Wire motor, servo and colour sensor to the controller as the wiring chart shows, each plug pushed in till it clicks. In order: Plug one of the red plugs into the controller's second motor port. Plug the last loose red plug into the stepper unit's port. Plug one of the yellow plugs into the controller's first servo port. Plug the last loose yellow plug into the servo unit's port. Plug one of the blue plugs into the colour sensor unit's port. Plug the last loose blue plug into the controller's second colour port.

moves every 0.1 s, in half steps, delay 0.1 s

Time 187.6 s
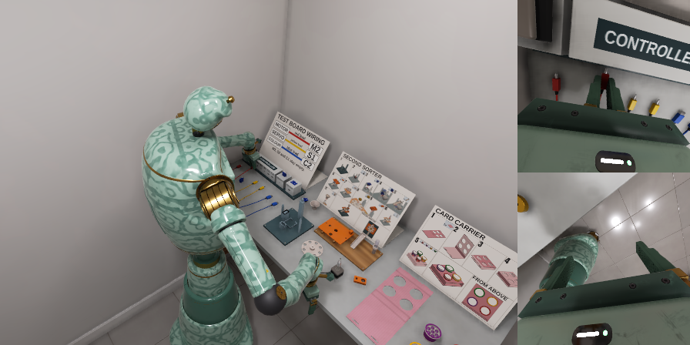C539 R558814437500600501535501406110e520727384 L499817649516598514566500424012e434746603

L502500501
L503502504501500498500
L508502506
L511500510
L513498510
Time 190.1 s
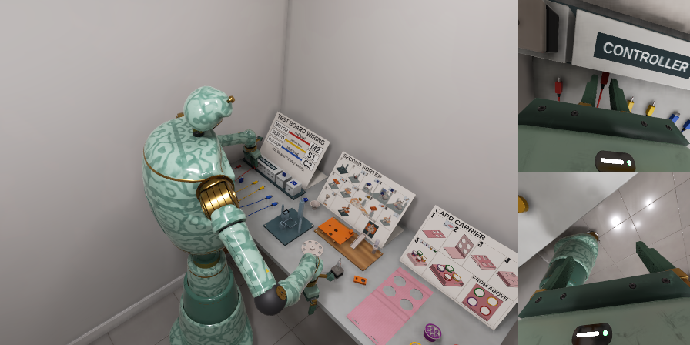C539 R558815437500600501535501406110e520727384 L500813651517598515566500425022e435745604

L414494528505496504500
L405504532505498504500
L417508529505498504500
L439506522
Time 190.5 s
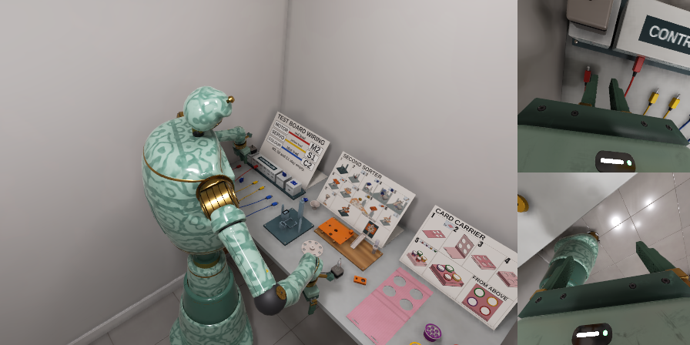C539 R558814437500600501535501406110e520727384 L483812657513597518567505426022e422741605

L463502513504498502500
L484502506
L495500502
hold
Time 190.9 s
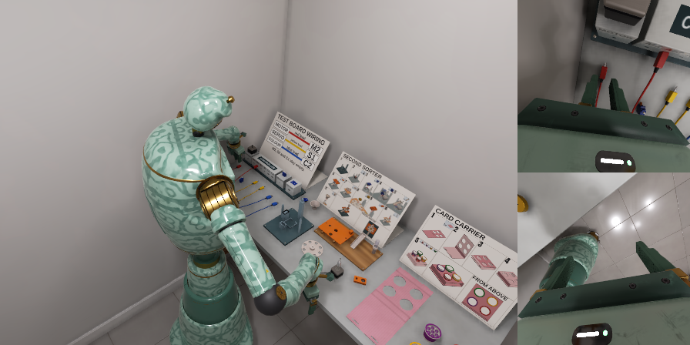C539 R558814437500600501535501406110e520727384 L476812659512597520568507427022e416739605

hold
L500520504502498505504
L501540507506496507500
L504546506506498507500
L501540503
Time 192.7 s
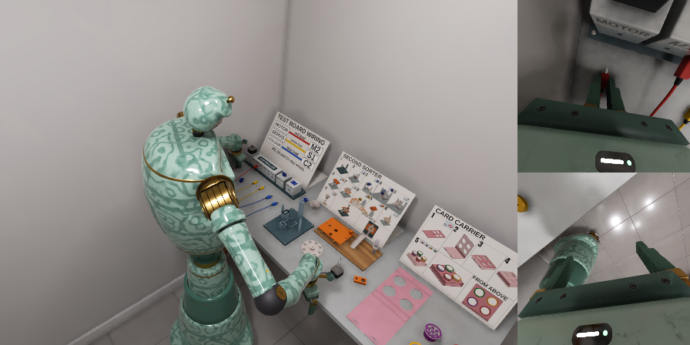C539 R558815437500600501535501406110e520727384 L476824661508597523568512428012e424743603

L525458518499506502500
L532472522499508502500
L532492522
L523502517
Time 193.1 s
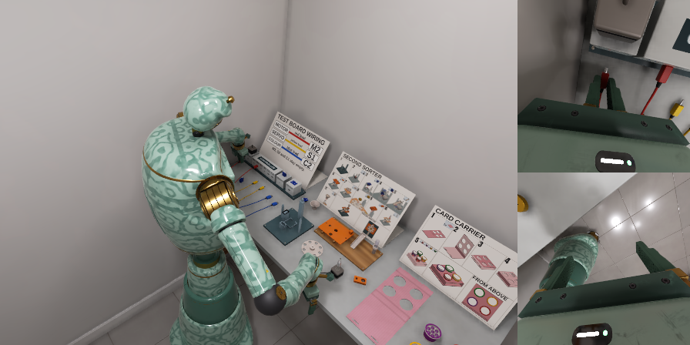C539 R558814437500600501535501406110e520727384 L481816664508597523566512426013e426741606

hold
L502500501500502500500
hold
hold
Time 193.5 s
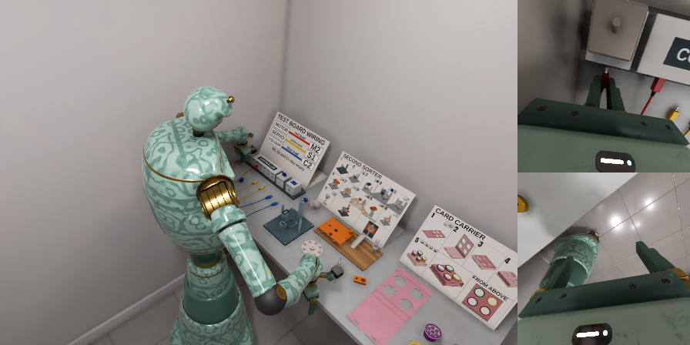C539 R558814437500600501535501406110e520727384 L484816666507597522565512425012e431741607

hold
L501498503496498503500
L503496504494496508500
L509496509
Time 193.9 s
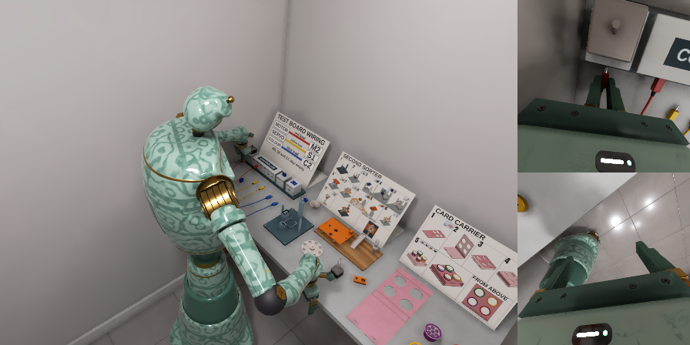C539 R558814437500600501535501406110e520727384 L484816667506598521565512425012e432741607

L513498510
L513498510
L513498510
L514498513
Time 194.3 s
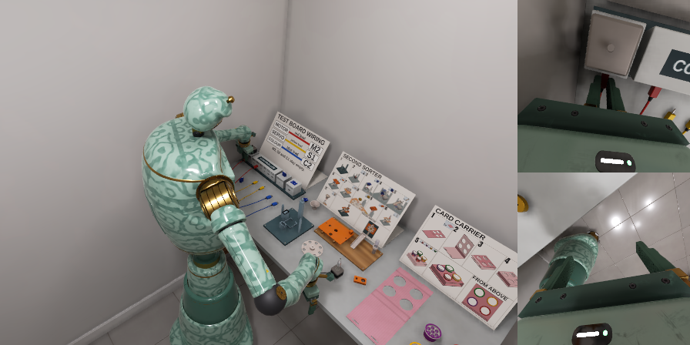C539 R558814437500600501535501406110e520727384 L486816668503598519565513425012e438740608

L517498515501500498500
hold
hold
L505498504
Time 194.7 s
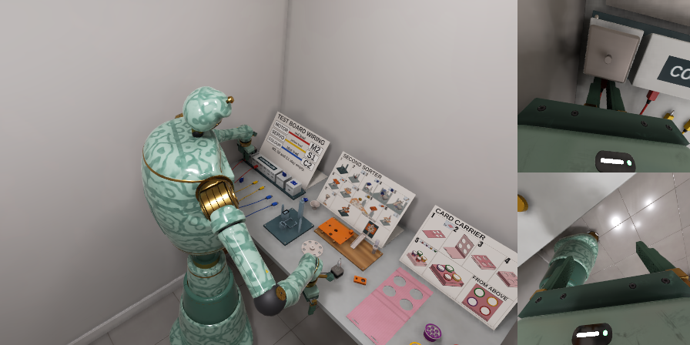C539 R558814437500600501535501406110e520727384 L487816669502598518565512425012e442739609

L501498503
L500498500
L498498499
hold
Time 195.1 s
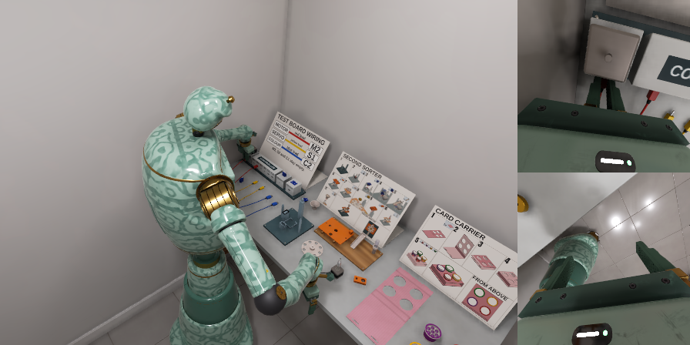C539 R558814437500600501535501406110e520727384 L487816669503598519565512425012e440740609

hold
L499498497500500500514
L499498497500500500510
hold
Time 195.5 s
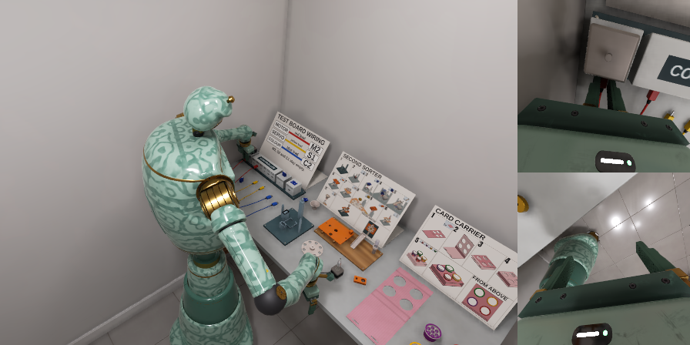C539 R558814437500600501535501406110e520727384 L487816669503598519565512425024e440740609

hold
L500496500
L497478496
L496460485
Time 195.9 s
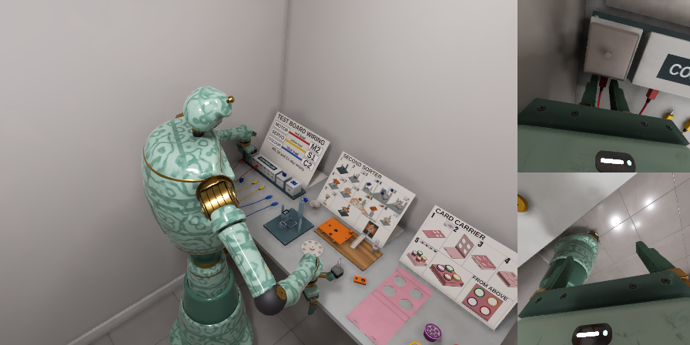C539 R558814437500600501535501406110e520727384 L487815669503598519565512425022e439740609

L508464455500502496500
L522482426497502492500
L533498407495504491500
L538506401494504493500e479530466
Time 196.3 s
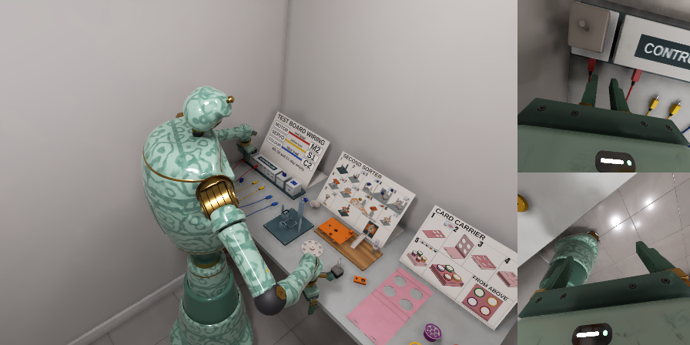C539 R558814437500600501535501406110e520727384 L489809658507598519565510425022e430741607

L541508400495504491500
L539510399495502491500
L537510404497504492500
L533508412496504494500
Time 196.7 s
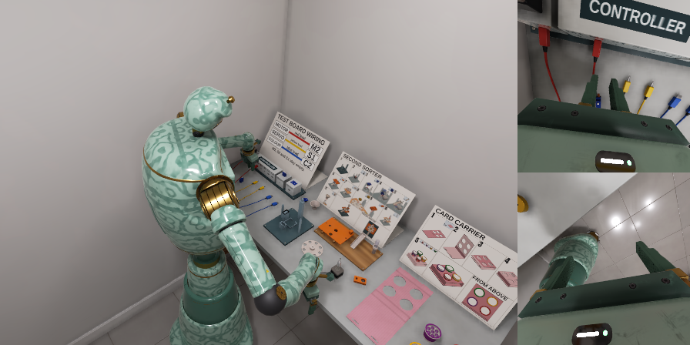C539 R558814437500600501535501406110e520727384 L497811637513598516564504423022e426747600

L526506431496502494500
L518504453
L508502475
L502502492498502499500
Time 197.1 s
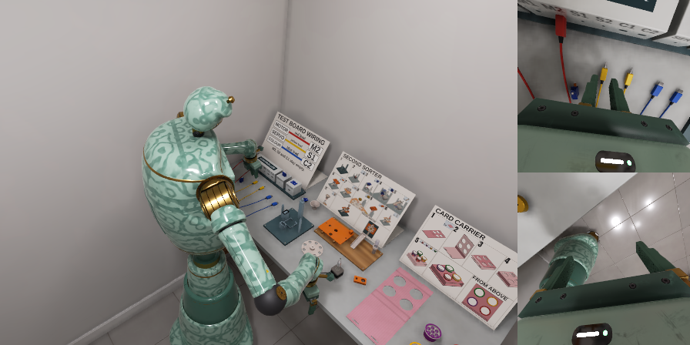C539 R558814437500600501535501406110e520727384 L502812624517598514563501422022e426751595

L500500500
hold
hold
hold
L500520504500498500504
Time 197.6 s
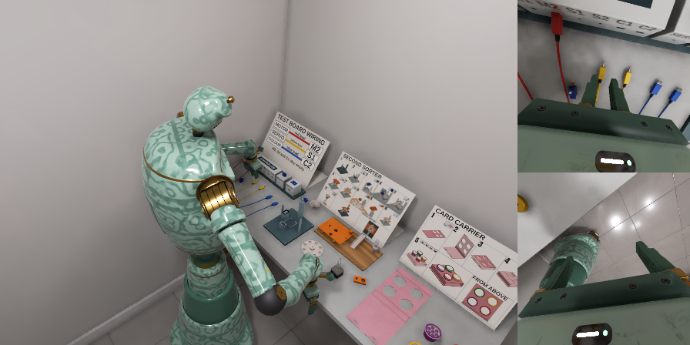C539 R558814437500600501535501406110e520727384 L502813624517598514562500421022e426751595

L500540509500496500500
L499548506500496500500
L499540502
L500534500
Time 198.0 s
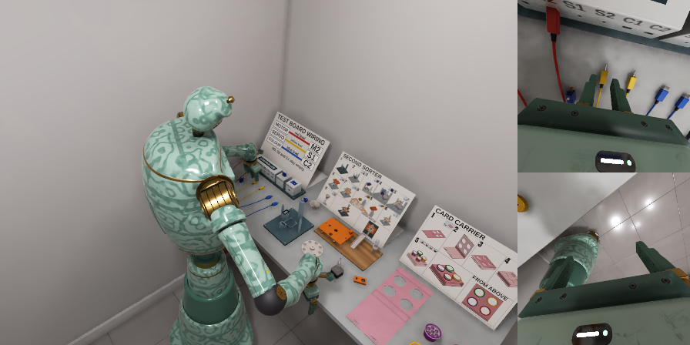C539 R558814437500600501535501406110e520727384 L502819625517598514564500423026e428752593

L500526500
L500514500
hold
hold
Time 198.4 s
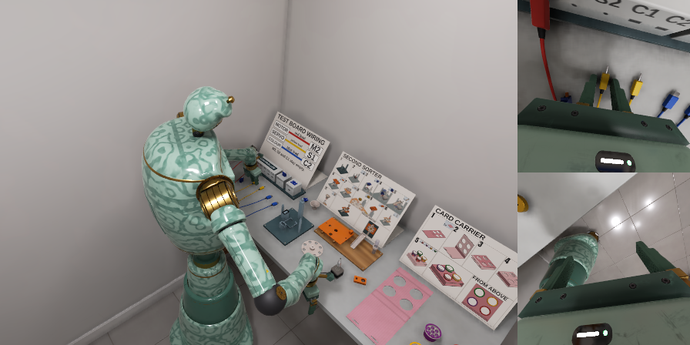C539 R558814437500600501535501406110e520727384 L502825625517598514564500423026e429753592

hold
L498500499500500500474
hold
hold
hold
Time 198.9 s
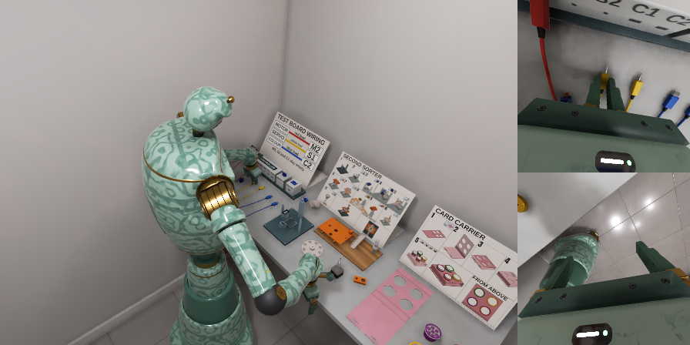C539 R558814437500600501535501406110e520727384 L502825625517598514564500423012e429753592

L500484500
L503458499
L501438503
L499428511500498500500
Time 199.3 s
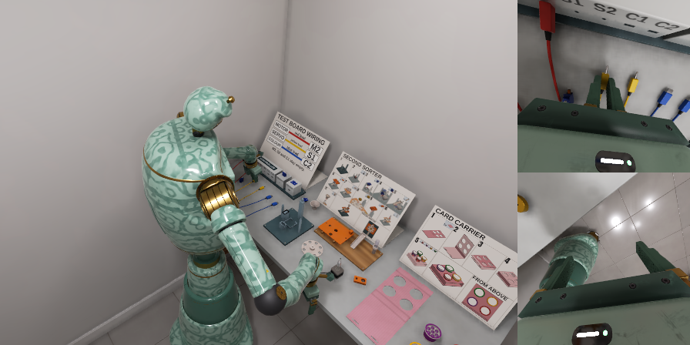C539 R558814437500600501535501406110e520727384 L503819625517598514564500423012e428752593

L497436534
L497456572500496500500
L498488583
L501524567
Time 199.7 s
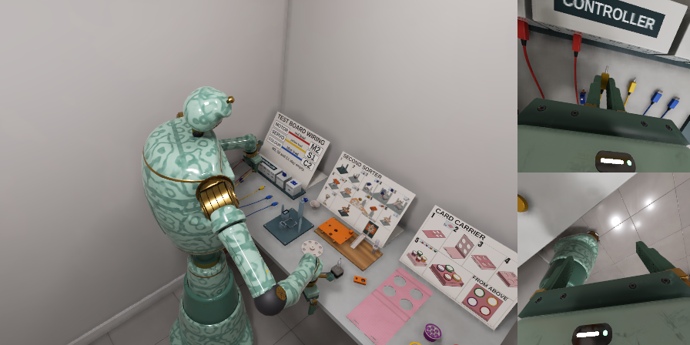C539 R558814437500600501535501406110e520727384 L502808635517597514565500424012e427748598

L506542538500498500500
L507542519
L504528506
L502514501
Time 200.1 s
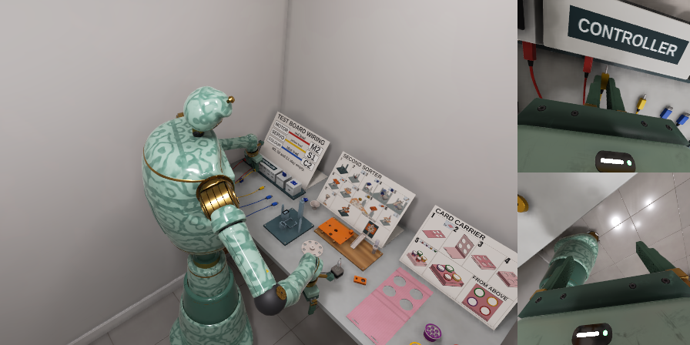C539 R558815437500600501535501406110e520727384 L503816642516598514566500425012e434748600

hold
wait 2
L502500501
L504500502
L508500506
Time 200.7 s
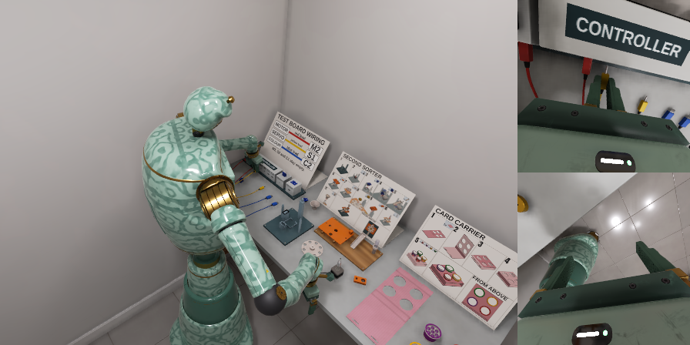C539 R558814437500600501535501406110e520727384 L504817643517598514566500425012e435748600

L513500510
L513498510
L511498510503502499500
L513498510
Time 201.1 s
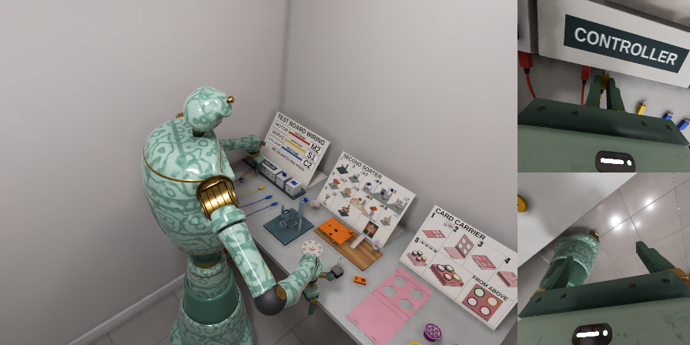C539 R558814437500600501535501406110e520727384 L505817644516598514566500425012e438748600

L515498511501500498500
L515500511
L515500514
L513500510
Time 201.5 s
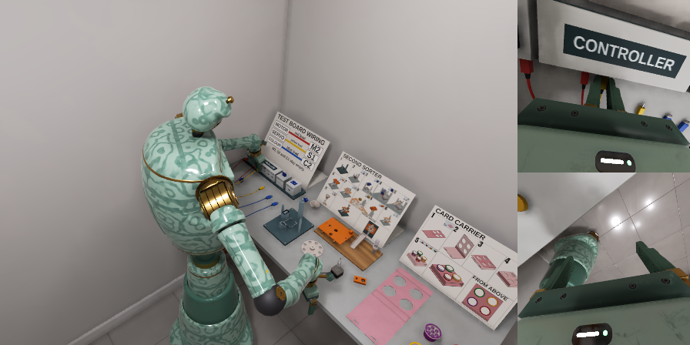C539 R558814437500600501535501406110e520727384 L507817646516598514565500424012e441747601

hold
L506500505
L502500501
L501500498
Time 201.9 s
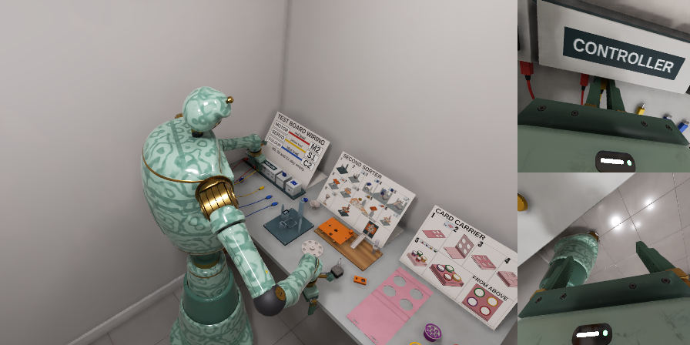C539 R558814437500600501535501406110e520727384 L507817646516598514565500424012e441747601

L499500497
hold
hold
L499500497500500500514
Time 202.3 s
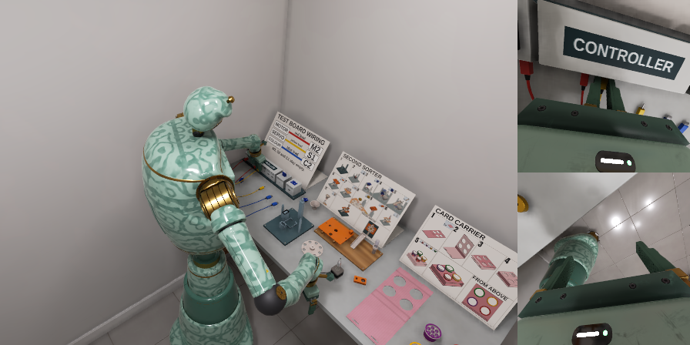C539 R558814437500600501535501406110e520727384 L507817646517597515566500425012e440748601

L499500497500500500510
hold
L500498500
L500496500
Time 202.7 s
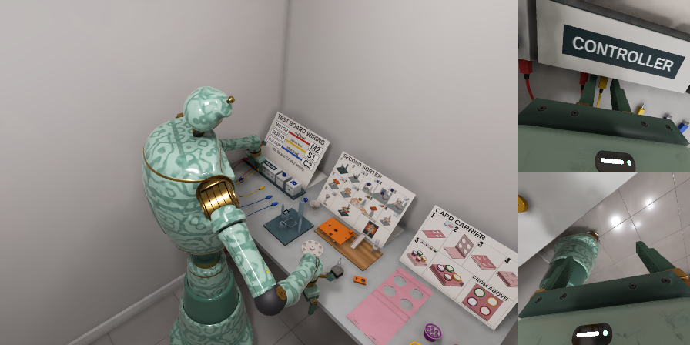C539 R558814437500600501535501406110e520727384 L507817645517597515566500425026e439748600

L497478496
L493462486500500500506
L499464460500502500500
L506480432499504502500
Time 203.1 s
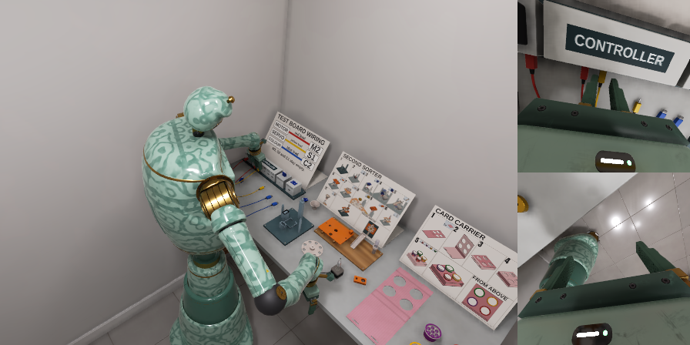C539 R558814437500600501535501406110e520727384 L507812643517597515566500424022e437747601

L513496411
L516506406498504499500e490528460
L516508406498504499500e496528458
L513508411500504500500
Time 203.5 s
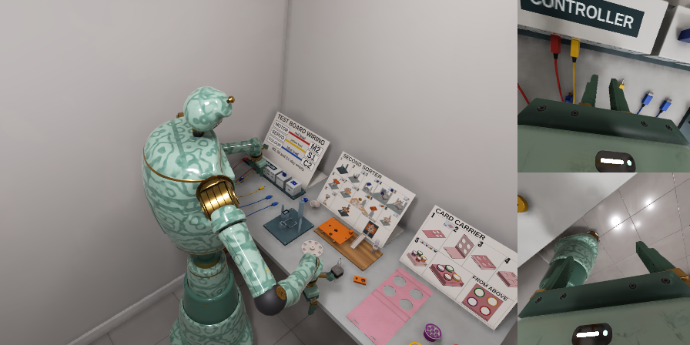C539 R558815437500600501535501406110e520727384 L509812625518597514563500423022e433751595

L511506430
L509504453500502500500
L504502478
hold
